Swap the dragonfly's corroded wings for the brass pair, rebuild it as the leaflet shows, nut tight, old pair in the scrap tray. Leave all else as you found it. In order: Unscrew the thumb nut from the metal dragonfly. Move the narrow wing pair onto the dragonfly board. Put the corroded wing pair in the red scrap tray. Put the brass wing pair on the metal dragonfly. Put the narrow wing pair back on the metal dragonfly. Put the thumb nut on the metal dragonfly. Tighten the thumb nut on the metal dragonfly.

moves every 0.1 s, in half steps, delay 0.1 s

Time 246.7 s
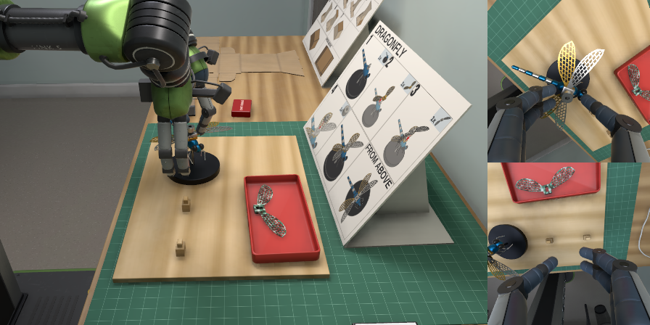C533 R473594399500600500503500400032t500475645i512524647m488524647e389531394 L473603446500600500575500434034t500526645i512475646m488475647e385530497

L498504499t500496500i500504500m500505500
Lt500501500i500499500m500501500
L497500501t500493498i500505499m500506498
Lt500498500i500502500m500501500
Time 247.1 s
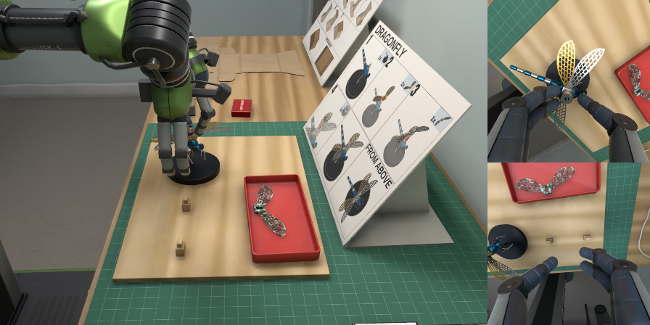C533 R473594399500600500503500400032t500475645i512524647m488524647e389531394 L473604445500600500575500434026t500522645i512479646m488480647e385530497

Lt500493499i500505499m500505499
Lt500487496i500511497m500511497
Lt500498501i500503501m500503501
L497500501t500500502i500501501m500502501
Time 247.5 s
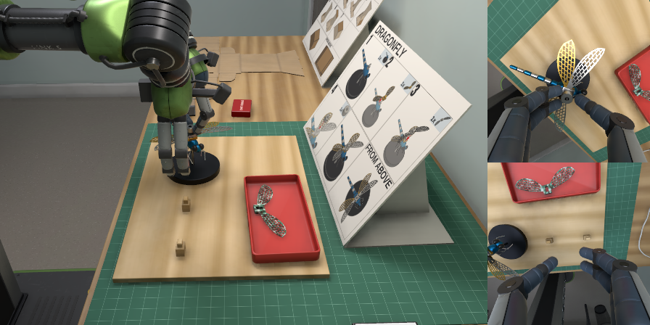C533 R473594399500600500503500400032t500475645i512524647m488524647e389531394 L473604445500600500575500434013t500515643i512484645m488485645e385530497

Lt500498500i500501500m500501500
Lt500486494i500510496m500510496
Lt500477487i500518492m500518491
Lt500477487i500518492m500518492
